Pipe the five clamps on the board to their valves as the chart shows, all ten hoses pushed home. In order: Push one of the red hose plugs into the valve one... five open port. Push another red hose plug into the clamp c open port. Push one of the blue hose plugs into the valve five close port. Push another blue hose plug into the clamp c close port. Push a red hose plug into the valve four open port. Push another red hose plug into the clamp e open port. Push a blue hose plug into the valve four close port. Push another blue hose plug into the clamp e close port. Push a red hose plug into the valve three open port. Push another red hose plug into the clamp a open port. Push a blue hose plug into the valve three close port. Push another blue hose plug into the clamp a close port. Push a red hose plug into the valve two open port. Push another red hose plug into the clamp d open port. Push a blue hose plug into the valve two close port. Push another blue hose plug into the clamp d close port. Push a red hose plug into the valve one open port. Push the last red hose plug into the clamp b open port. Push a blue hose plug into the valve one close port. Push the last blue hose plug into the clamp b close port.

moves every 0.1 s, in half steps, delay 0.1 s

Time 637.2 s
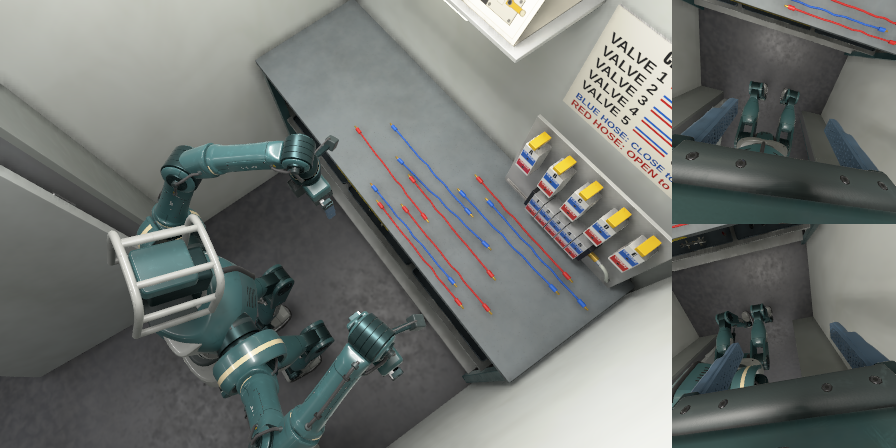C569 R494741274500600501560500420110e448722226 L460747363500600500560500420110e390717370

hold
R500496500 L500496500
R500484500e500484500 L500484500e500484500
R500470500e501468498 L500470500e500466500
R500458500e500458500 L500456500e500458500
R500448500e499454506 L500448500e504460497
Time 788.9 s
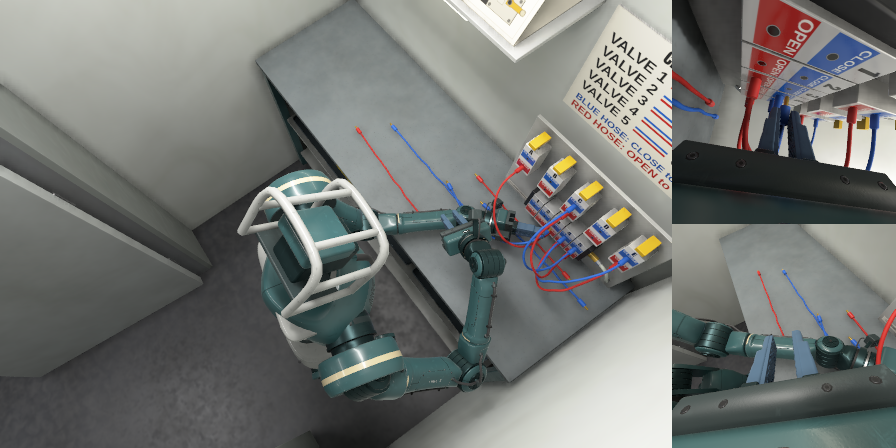C569 R542787362473559576594500533022e546804265 L611819357594484468488402515011e485822370

L507500504
L506500506
L509500505
L510500506
L512500507
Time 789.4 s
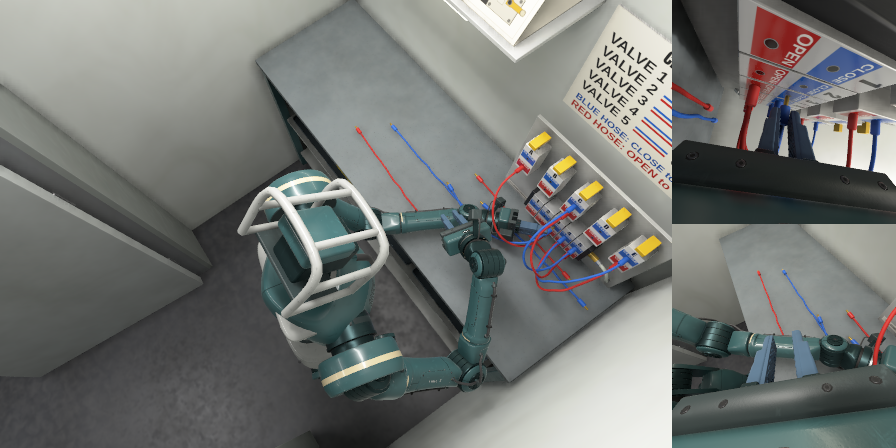C569 R542787362473559576594500533022e546804265 L613819358593484468488402515011e487821370

L514500512
L517500514
L519500515
L520500518
L520500518
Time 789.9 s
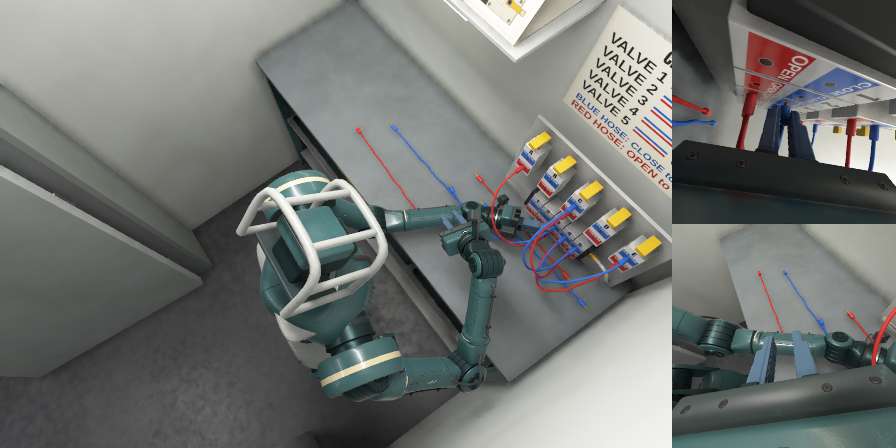C569 R542787362473559576594500533022e546804265 L615819360593484467488402515011e490819371

hold
L506500506
L498500499
L498500496
hold
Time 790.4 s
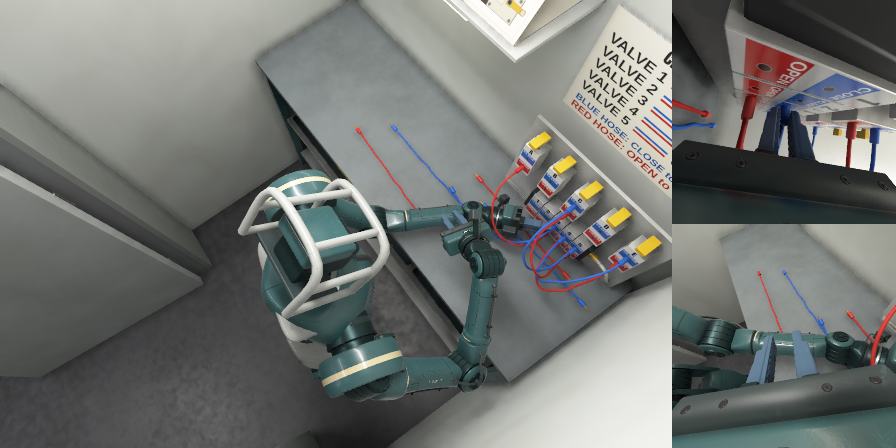C569 R542787362473559576594500533022e546804265 L615819360594484468488402515011e490819371

hold
hold
L497500498500500500513
hold
hold
L500502500
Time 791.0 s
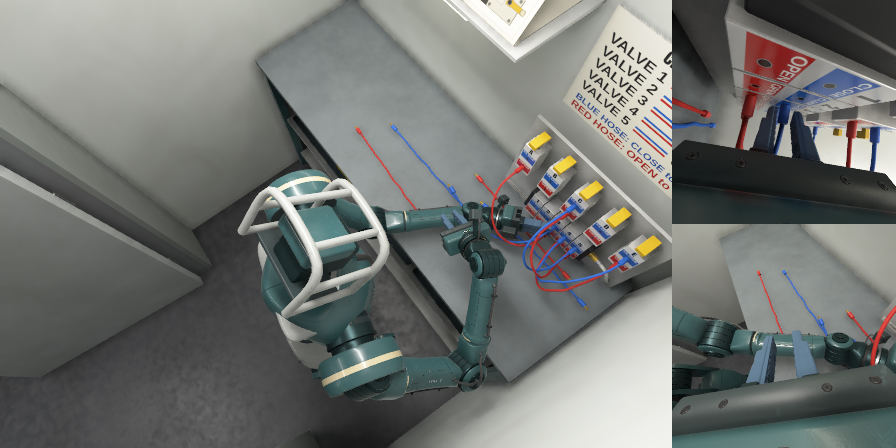C569 R542787362473559576594500533022e546804265 L615819360594484469488402515024e489819370

L499502502
L491502504e491506508
L479504509e479512516
L461508524e459522523
L442510536e441530531
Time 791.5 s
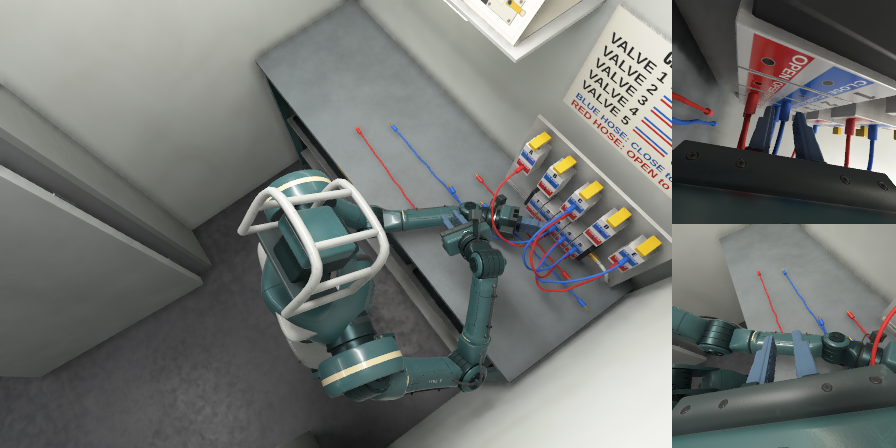C569 R542787362473559576594500533022e546804265 L612819361594484469488402515024e484822373

L426512552e428532542
R497502501500500500507 L418512563504502498497e420526551
R489516503496502500500 L417512568513508498500e426514561
R477538508492504498500 L424508569523512497500e435502569
R459564516486506497500 L429504568531516495500
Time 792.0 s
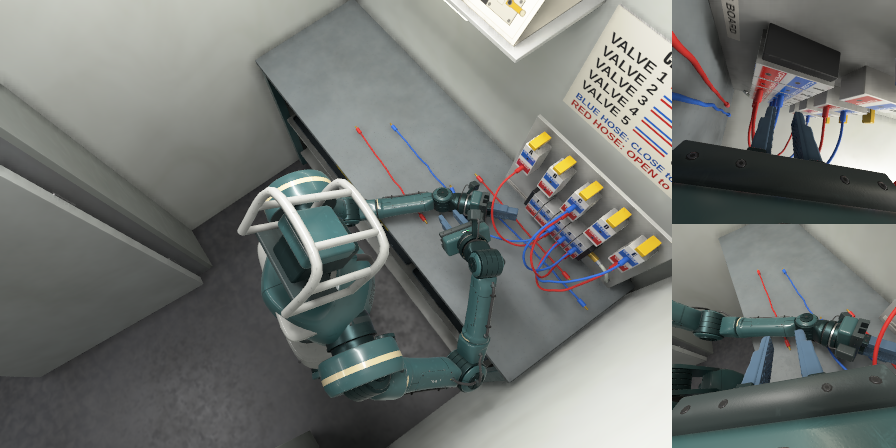C569 R540789362474561575595500532029e545806265 L590823377592486464489401509021e464827389

R451584525480510495500 L434502563537520496500
R474588541480510495500 L437500561541524496500
R507582557484510496500 L439500562544524495500
R539572573486508497500 L439500562544524495500
R561564583489506496500 L439500562544524495500
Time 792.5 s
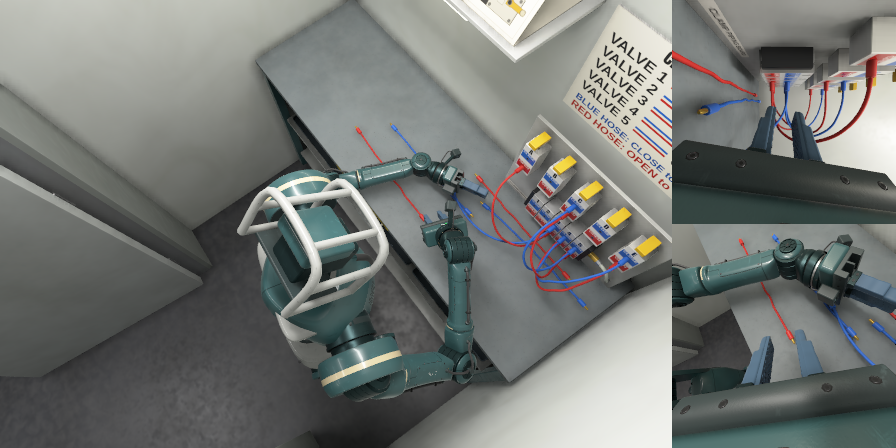C569 R535812374483573566597501524029e541808275 L572823394583501444484405475021e453820409

R569562588490504497500 L440500560544524495500
R569564588490506497500 L438502559544524495500e475456560
R559568587490506497500 L438502559544524495500
R545568579490506497500 L438502559544522495500
R530556561493504496500 L443502555540522495500
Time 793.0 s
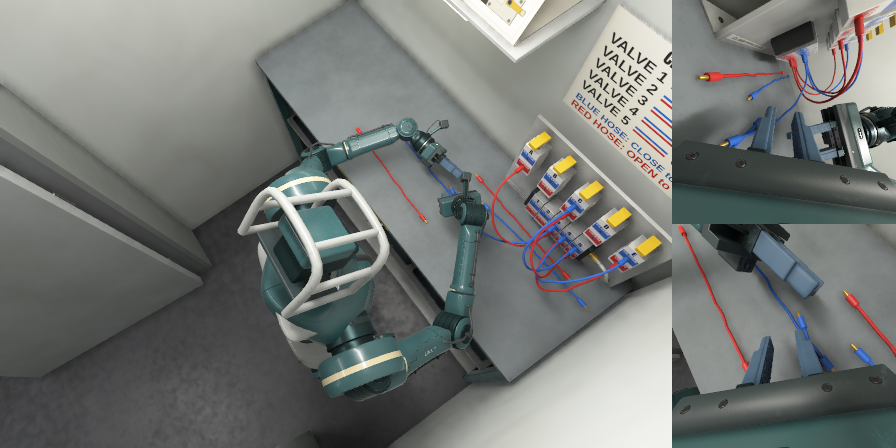C569 R552830398487580559598501520029e539800297 L554824411569525432471423443021e445809424

R517538539496504495500 L451502546534520497500
R510518519 L465500533526514499500
L478500522516508500500
L489500512507504500500
hold
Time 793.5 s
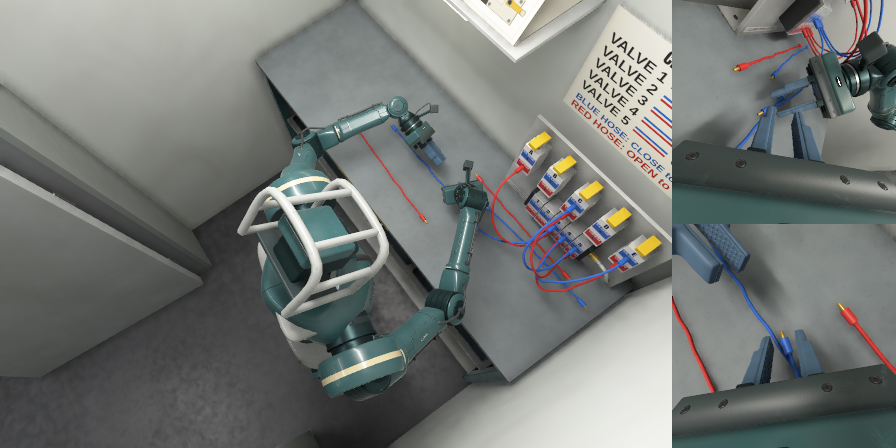C569 R555837405490582556598500517029e536797303 L544824421560541431461440430021e442803429

R500500500
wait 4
R498500499
hold
hold
hold
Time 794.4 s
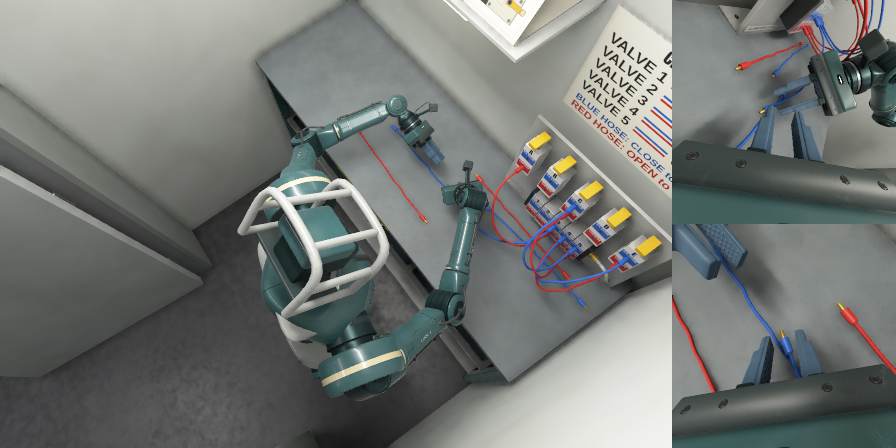C569 R555837405490582557599500517029e536797303 L544824421560541431461440430021e442803429

R502512492499508502496
R505522487501516503500
R503526490502512501500
R501522498500504500500
R503514502 L500500500
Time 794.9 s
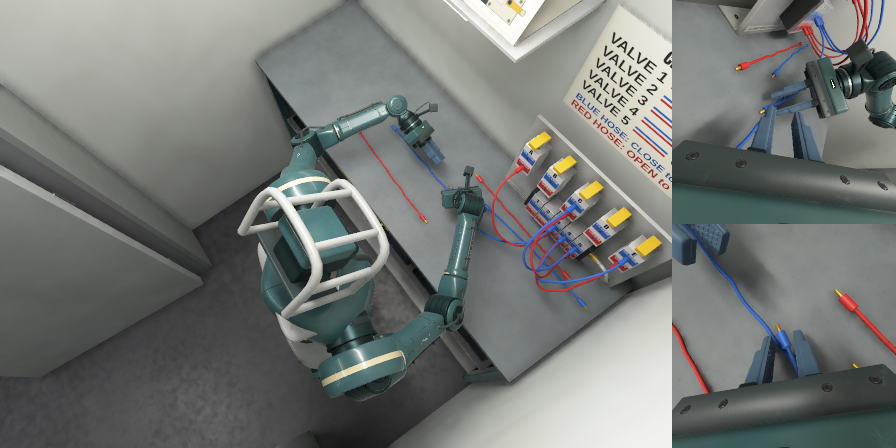C569 R556842403494582557600501509025e535800301 L544824421560541431461440430021e442803429

R505506503500500500496
R514500503
R519500506
R523500508
R521500507
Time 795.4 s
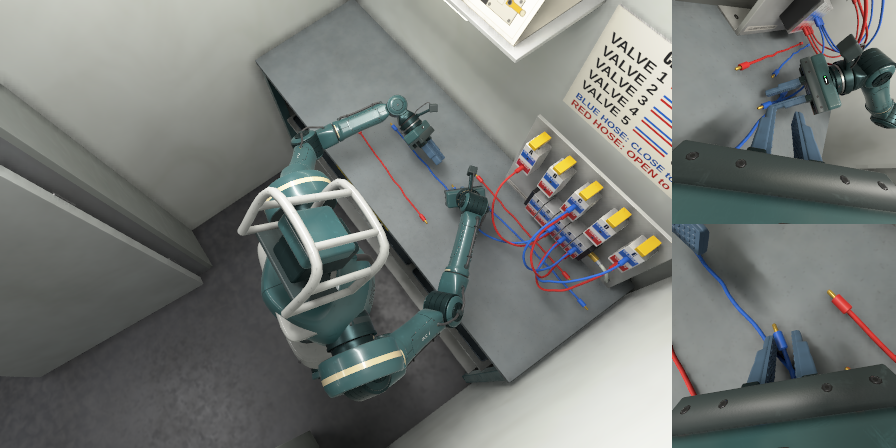C569 R560843405494582557600501509021e535798303 L544824421560541431461440430021e442803429

R511506504
R503510502
R500512500
R500512500
hold
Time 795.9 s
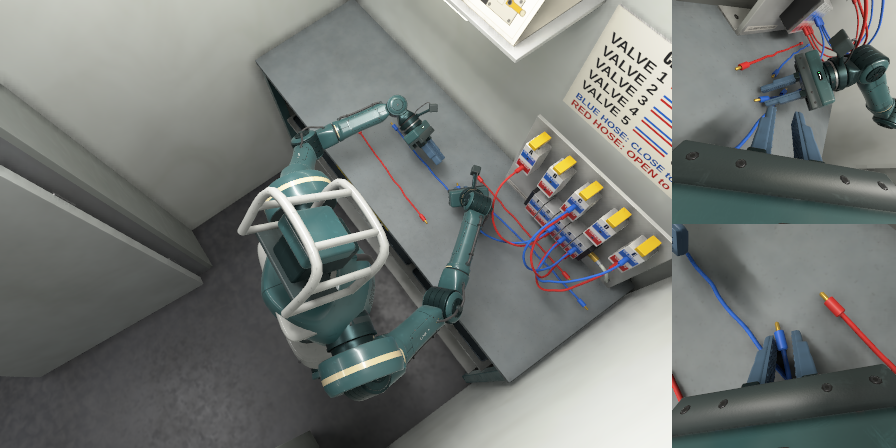C569 R561845405494582557600501509020e535797305 L544824421560541431461440430021e442803429

hold
R500502500500500500480
hold
hold
hold
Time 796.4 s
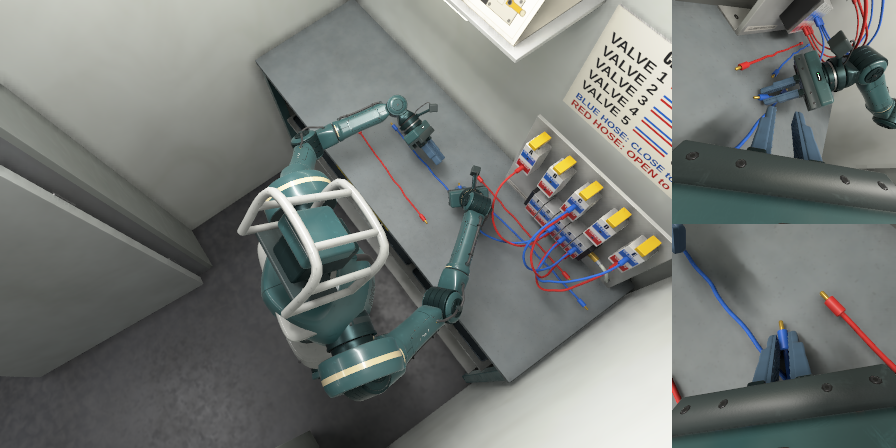C569 R561845405494582557600500509012e535797305 L544824421560541431461440430021e442803429

hold
hold
R500494500 L496502491507504500500
R499480497 L491506479515510497500
R495456493502506501500 L487508467524518495500
R490438485506514501500 L482508455531526495500
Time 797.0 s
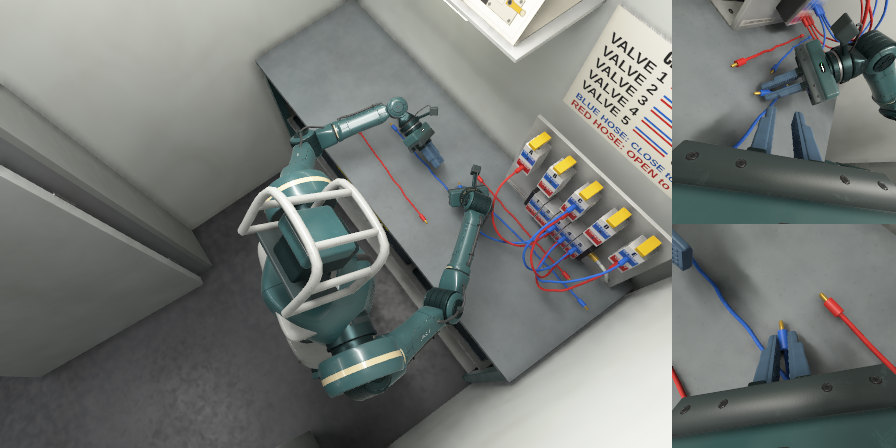C569 R561841404495581558600501507012e536798303 L542825416555547432454449427021e441802429

R484424472513526501500 L479510449533528494500
R477412459517534503500 L480512447534528492500
R472406452519540504500 L478512446536528493500
R473404450521544503500 L477512448536528493500
R482406455520546505500 L477514448536528493500
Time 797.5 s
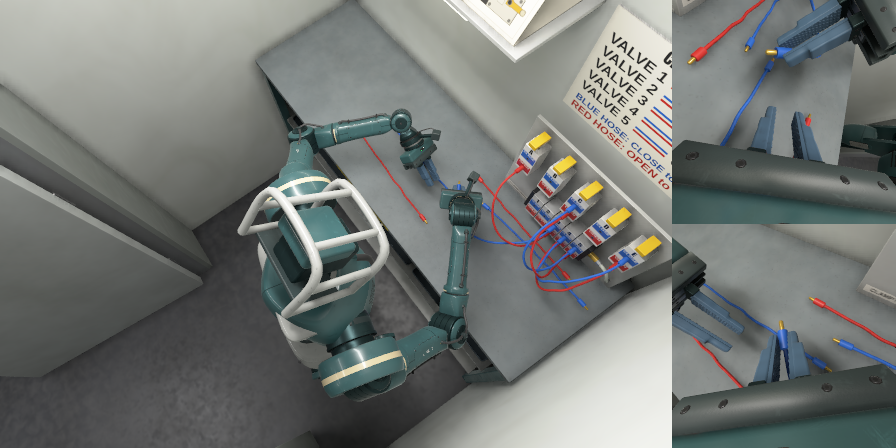C569 R555817393515571568597504475012e537807287 L536828402541567438432477430021e439799431

R497406461515544506500 L476518445536528493500
R526406475508544509500 L473530438531526495500
R553410489501542510500 L473542434526522494500
R573412501496540511500 L477540443519516495500
R587414506494540515500 L483530461513510498500
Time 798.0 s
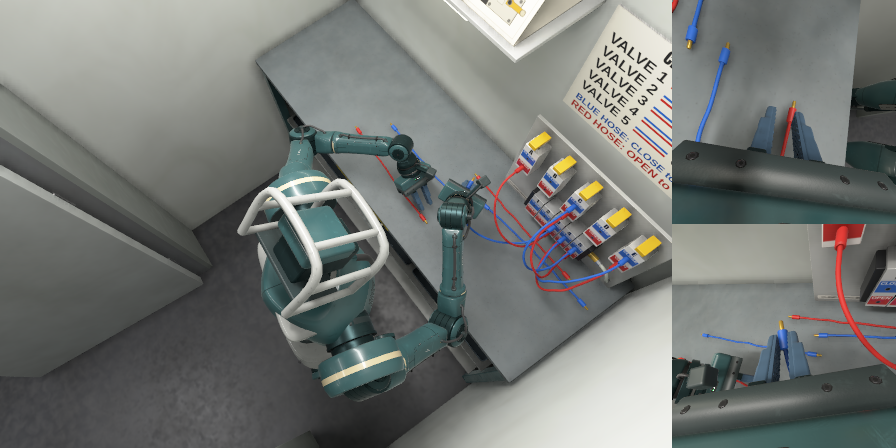C569 R564791387536570562578514439012e539800295 L530836385532581451417499444021e440801430

R587428508494536515500e530410552 L490516481
R584446511492532514500e535404532
R572468511494524510500e527420522
R558486512496516507500
R538498510498508503500
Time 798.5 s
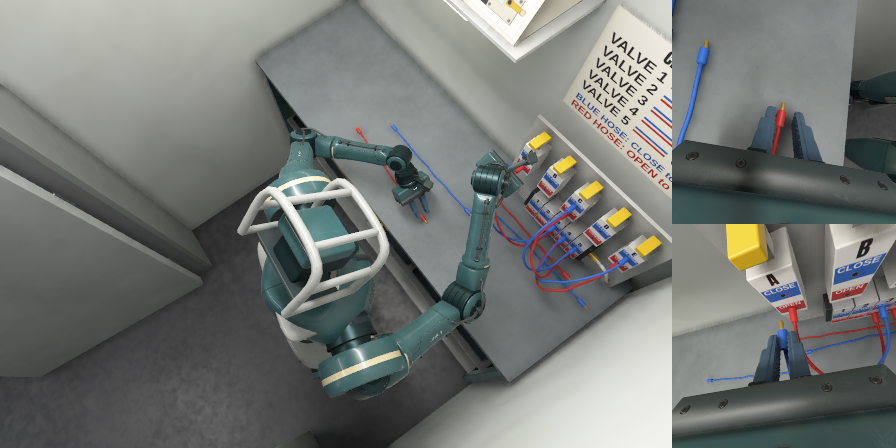C569 R585779390542578547557518420012e546779305 L528838383532582452416500445021e440801430

R519502506499504502500
R508502502
hold
hold
R507502504 L500516500
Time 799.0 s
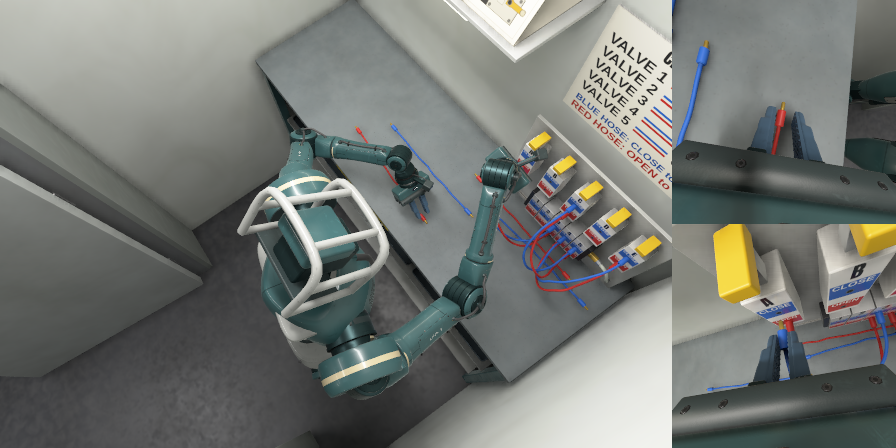C569 R587779391542578546555518419012e546777306 L529838383531582452416500445021e440801429

R512502507 L502530501
R511502509 L502530501
R509500508 L500526500
R508498507 L500522500
R511498509 L500518500
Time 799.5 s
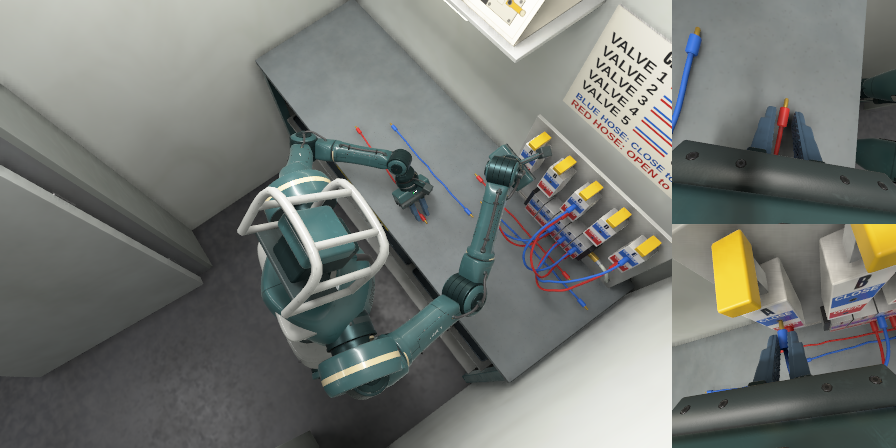C569 R590779393541579545555518419012e545774307 L529846383532582452416500445021e439804428

R515500511
R518500513 L502506501
R520500514 L502506501502498501479
hold
hold
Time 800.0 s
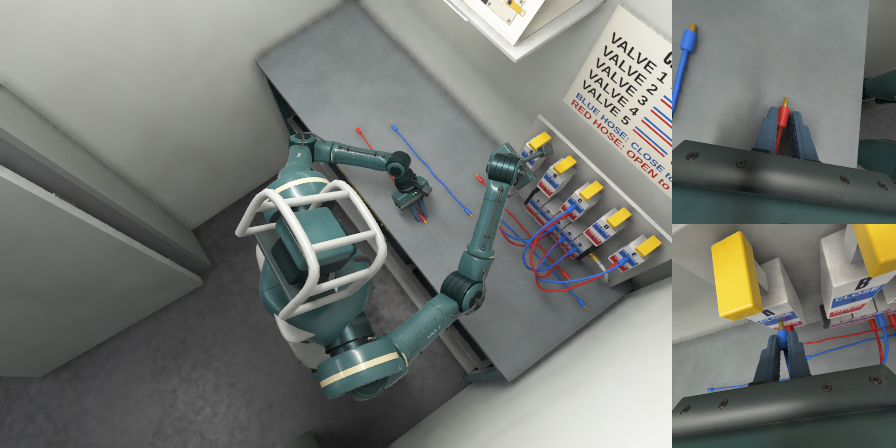C569 R590779393540580544555517418012e545773308 L528846382532582453417501445012e439804428

hold
hold
hold
R508500507
R498500499
R491500495507500492500 L503506502500500500500
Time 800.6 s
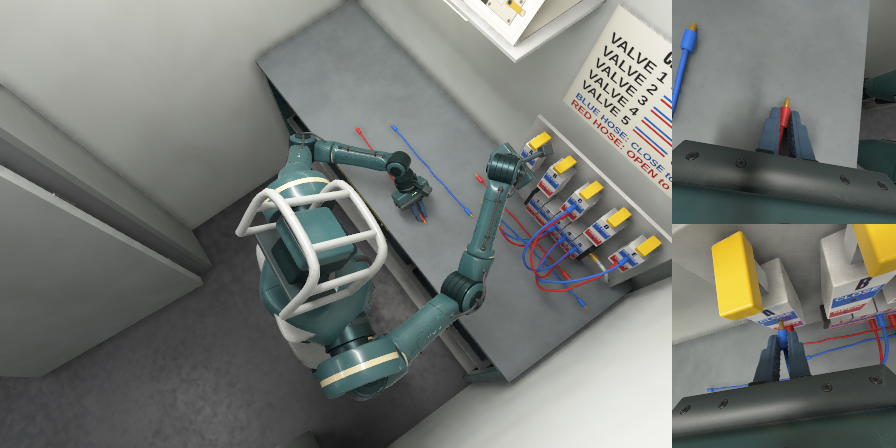C569 R590779393542579545555518419012e545775307 L528846382532582452417500445011e439804428

R487502490508500491500
hold
L502506501
hold
hold
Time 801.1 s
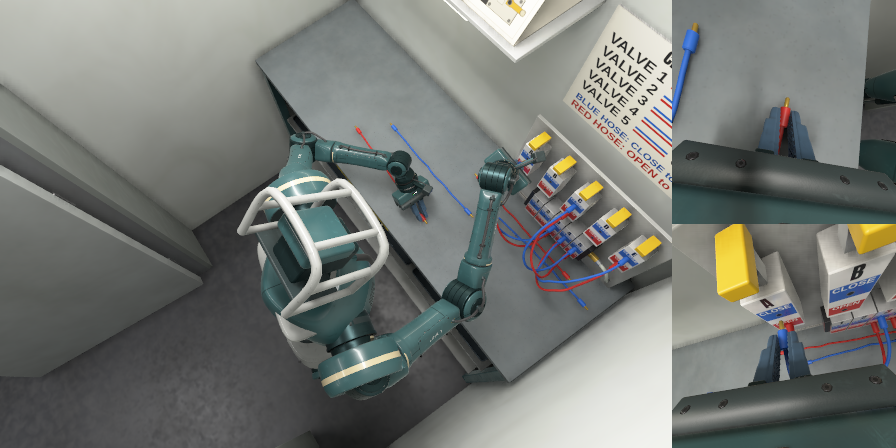C569 R588779392545575548556518419012e546779305 L529846383532582452417500445011e439804428

R502500501500502500500
R503498502
R506500506500502500500
R509500508
R512500507
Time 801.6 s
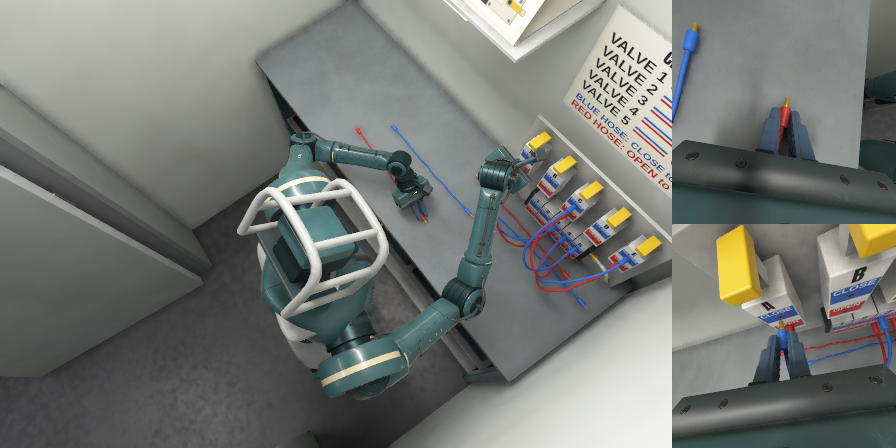C569 R589779393546575548555518419012e545778306 L529846383532582452417500445011e439804428

R510500506
R510502506
R512500507
R510500506
hold
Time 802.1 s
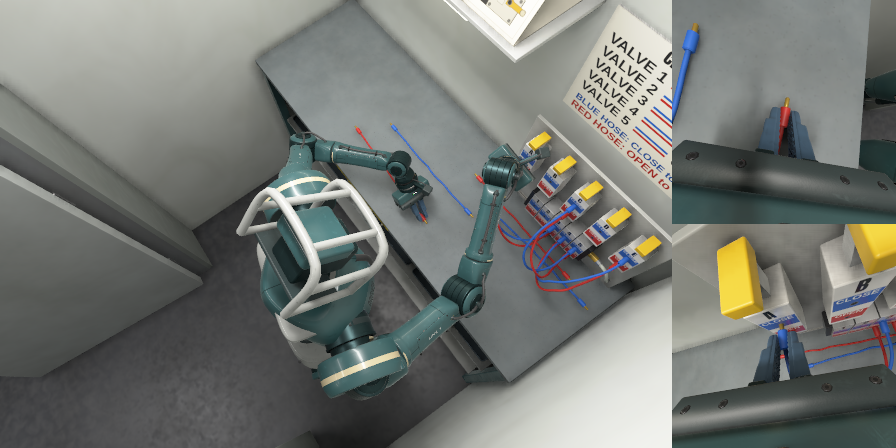C569 R591779394545576547555518419012e545776307 L529846383532582452417500445011e439804428

hold
R509500505
R512500507
R517502510
R522502515
hold
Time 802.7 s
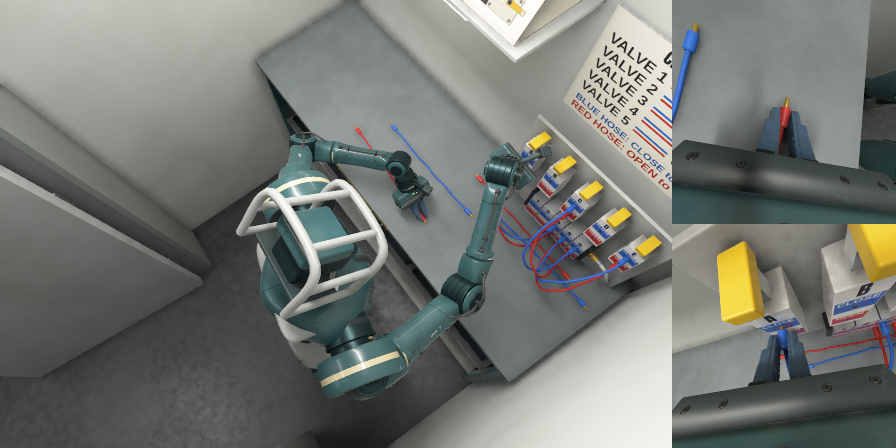C569 R592779394545576547555518418012e545774308 L529846383532582453417501445011e439804428

hold
R505500503
R498502496
hold
R497500498
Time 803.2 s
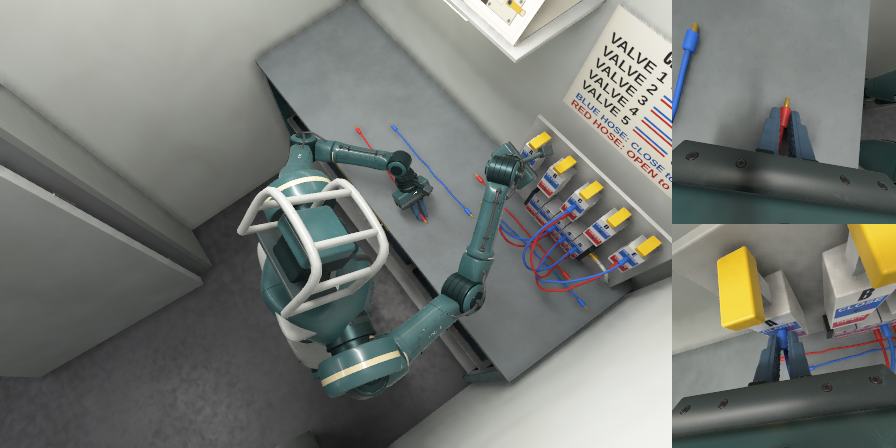C569 R592779395546575548555518419012e545776307 L529846383532582452417500445011e439804428

R497500498
hold
R497500498499500502513
hold
hold
hold
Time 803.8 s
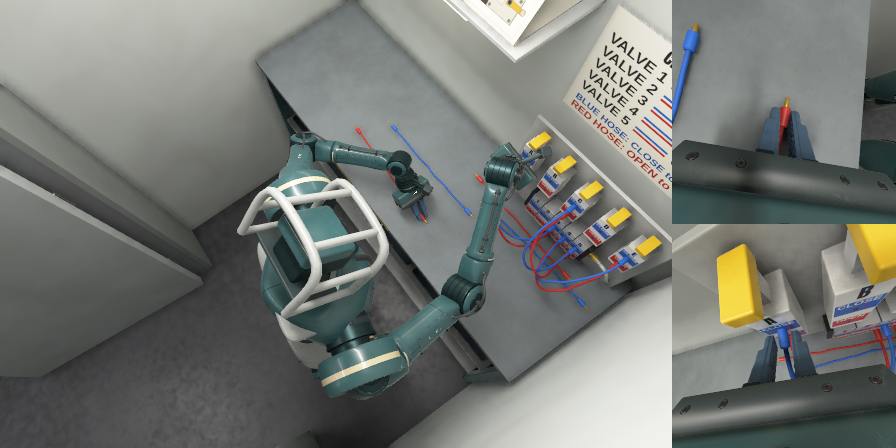C569 R592779394546575548555518419025e545776307 L529846383532582452417500445011e439804428

R500502500
R496496495 L500498500
R488488489 L503488499499500502500
R473478482503494495500 L509474496493496500500
R458468476507486492500 L517468494487488502500
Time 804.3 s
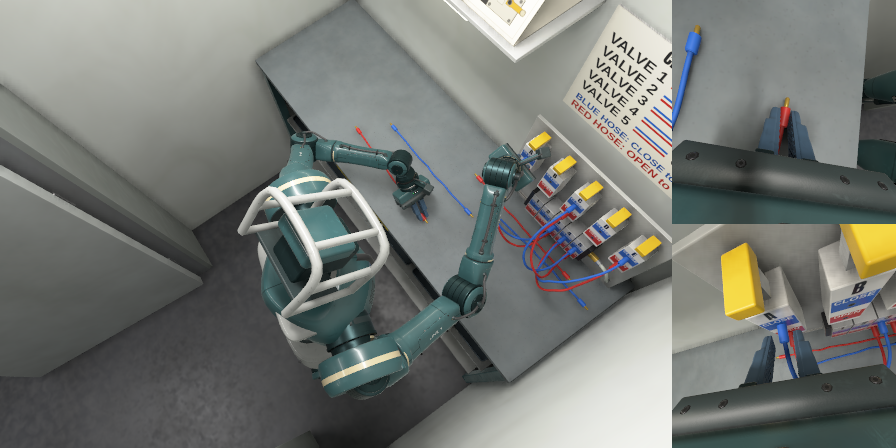C569 R588776392546574549557518420025e546778305 L530844383532581451417499444011e440803428

R443464470511478488500 L528470491476482505500
R432464466514470483500 L539476488469476505500
R425472466515464481500e509548448 L546482487467470506500
R424480468514460483497 L550484485463468509500
R429494471511456485500 L550484485461468508500
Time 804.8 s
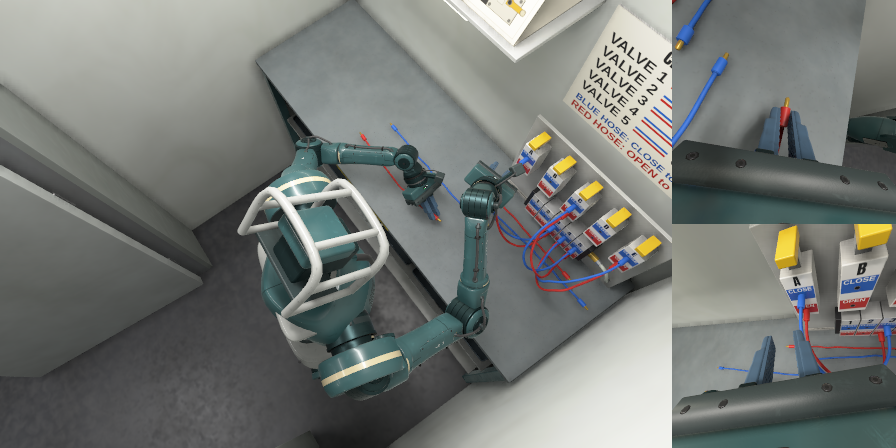C569 R570768383539560570580517442023e548790293 L541837379541567439434476429011e444809424

R433510476505454487500 L550486485462468506500
R438526479501452489500 L549488487462468506500
R442536481498452492500 L549488487461470508500
R444540482498452492500 L549486487461468508500
R442540481498450492500 L550486485461468508500
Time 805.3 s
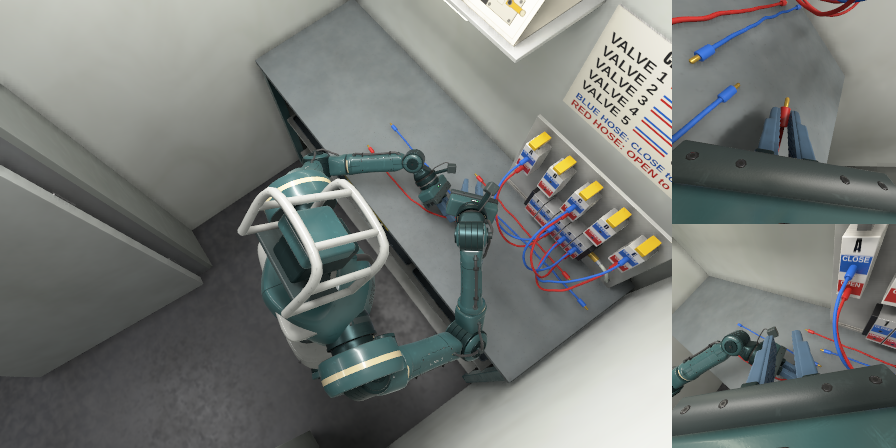C569 R553774377510556583598508483022e547800281 L554834376558546432459445427011e448817415

R443540479498450492500 L548488484461468508500
R445538480498452492500 L549488487464468507500
R451536481497456494500 L548488488464468507500
R456532484497462494500 L547488486461468508500
R468524488496472495500 L547488486461468508500
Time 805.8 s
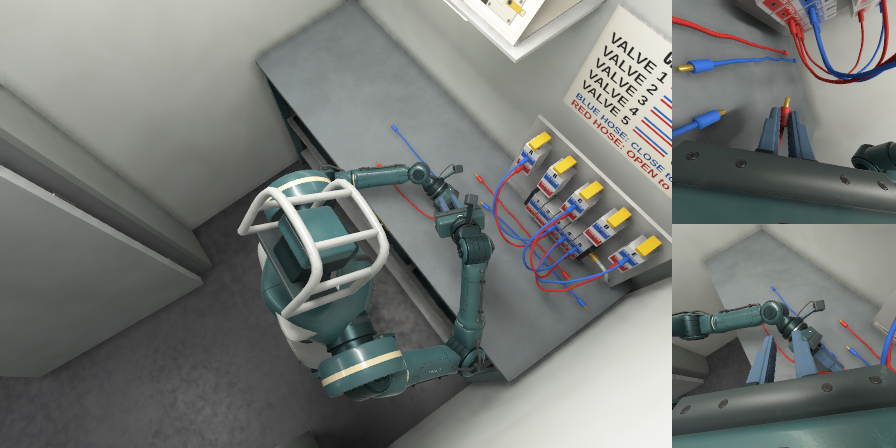C569 R539784371479558579597501525022e545804273 L568830372575527439484419444011e453824404

R479514493498482496500 L549488487461468508500
R490508497 L552490486464470507500
R497504498500498500500 L555492485466470508500
L564496486468472507500
L573500484471476506500
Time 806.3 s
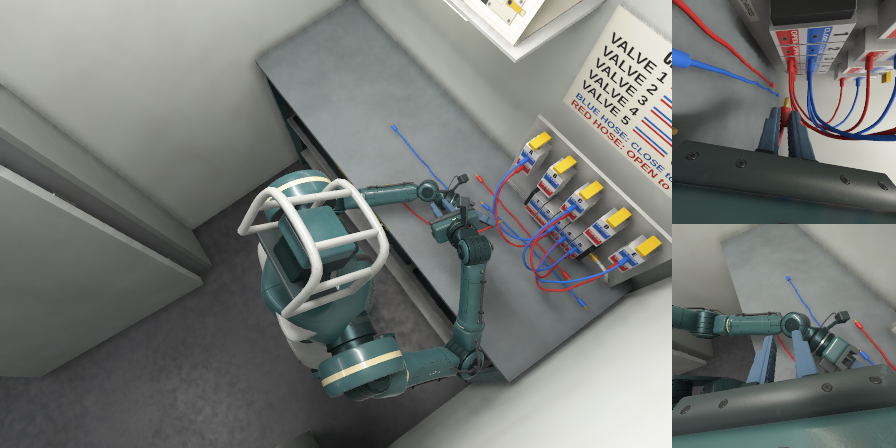C569 R536787370473559576594500533022e545805273 L584828368589514456502404473011e460828389

L580504486476480505500
L579506487482484503500
L565506491487488502500
L549504496494494503500
L531502499497498501500
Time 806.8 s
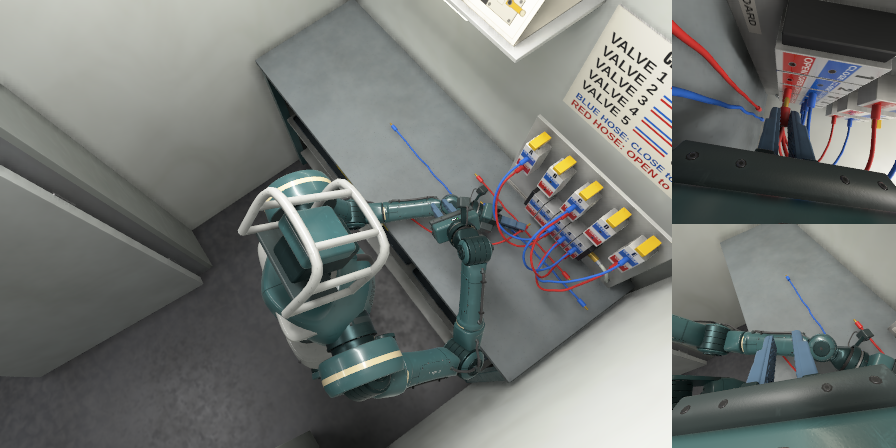C569 R536787370473559576594500533022e545805273 L602829365594510466507401490011e476826380

L516502500
L507502500
hold
L500500500
hold
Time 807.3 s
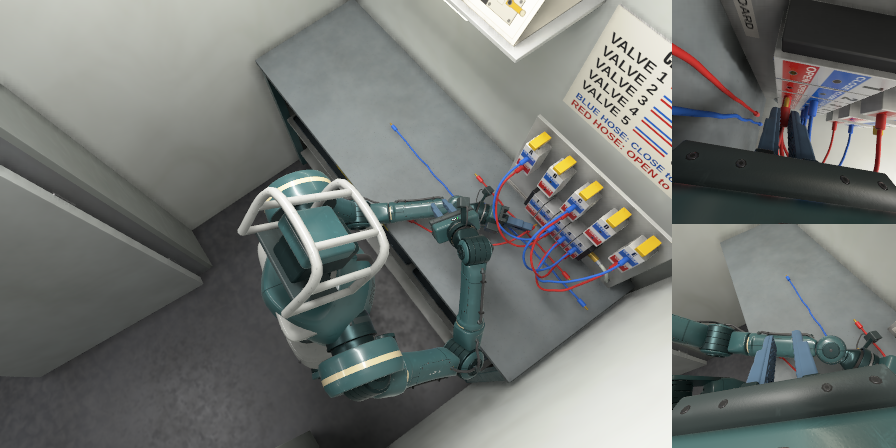C569 R536787370473559576594500533022e545805273 L605829365594510467507401490011e478825379

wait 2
L506500506
L510500510
L510500510
L509500508
L509500508
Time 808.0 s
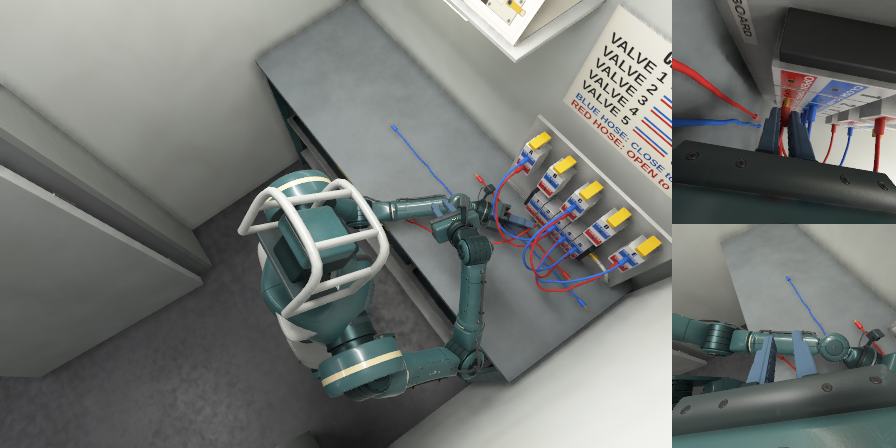C569 R536787370473559576594500533022e545805273 L607829367594510467507401490011e481823380

L511500509
L513500510
L516500516
L520500518
R502500501 L520502518
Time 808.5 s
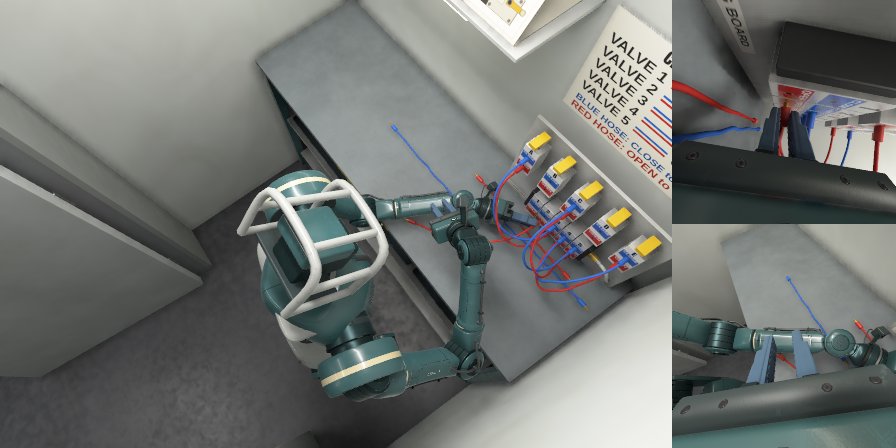C569 R536786370474559576594500533022e545805273 L609829368593510465507401490011e484822381

L520502518
hold
L505502507
L498500499
L497500498
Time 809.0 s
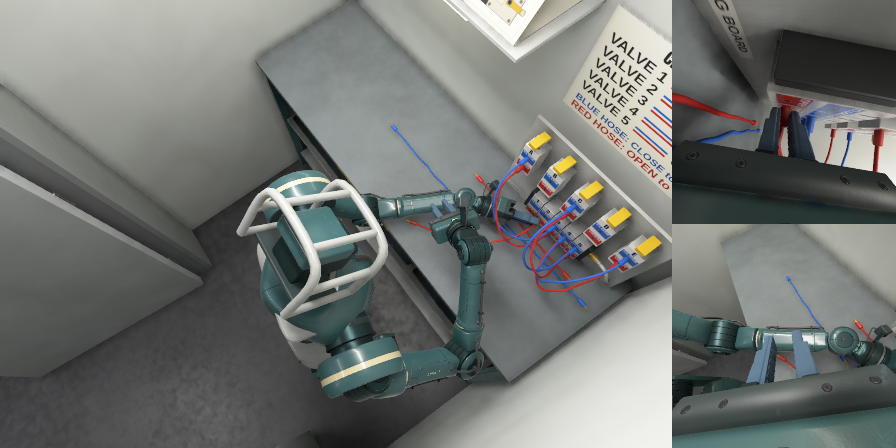C569 R536786370473559576594500533022e545804273 L610829369593510465507401490011e484822381

hold
hold
L497502498500500500513
hold
hold
